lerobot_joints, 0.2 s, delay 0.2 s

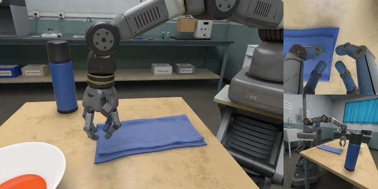R joints 34 72 43 0 61 44, 472 -310 73, 5 -5 -100, 20 -98 6, 27, tips 0 -21 122, 20 0 122, 0 20 122, -20 0 122. Torso joints 203. Camera 713 -5 337, -74 -55 -39, -60 80 2
{"j1.pos": 34.4, "j2.pos": 71.8, "j3.pos": 43.4, "j4.pos": -0.5, "j5.pos": 60.6, "j6.pos": 44.2, "grip.pos": 21, "thumb_x.pos": 0.0, "thumb_y.pos": -20.6, "thumb_z.pos": 122.5, "index_x.pos": 19.5, "index_y.pos": 0.0, "index_z.pos": 122.2, "middle_x.pos": 0.0, "middle_y.pos": 19.7, "middle_z.pos": 122.3, "ring_x.pos": -19.9, "ring_y.pos": 0.0, "ring_z.pos": 122.4, "t1.pos": 202.6}

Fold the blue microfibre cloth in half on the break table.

{"j1.pos": 34.4, "j2.pos": 74.5, "j3.pos": 41.2, "j4.pos": -0.4, "j5.pos": 60.7, "j6.pos": 29.8, "grip.pos": 24, "thumb_x.pos": 0.0, "thumb_y.pos": -21.5, "thumb_z.pos": 122.8, "index_x.pos": 21.5, "index_y.pos": 0.0, "index_z.pos": 122.7, "middle_x.pos": 0.0, "middle_y.pos": 21.5, "middle_z.pos": 122.5, "ring_x.pos": -21.8, "ring_y.pos": 0.0, "ring_z.pos": 122.7, "t1.pos": 202.6}
